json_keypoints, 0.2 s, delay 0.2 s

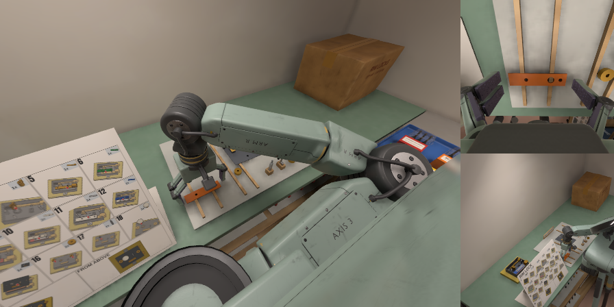R 479 -92 34, 1 0 -100, 0 -100 0, 120. Base. Head -30 48. Camera 224 -39 458, 58 -34 -74, -50 -87 0
{"arm": {"points": [477.8, -92.9, 154.1, 478.3, -22.4, 34.3, 478.8, -162.4, 33.8]}, "base": [0.0, 0.0, 0.000], "head": [-0.524, 0.836]}

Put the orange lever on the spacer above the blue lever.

{"arm": {"points": [477.9, -92.9, 151.6, 478.3, -22.3, 31.9, 478.8, -162.3, 31.3]}, "base": [-0.1, 0.0, 0.000]}
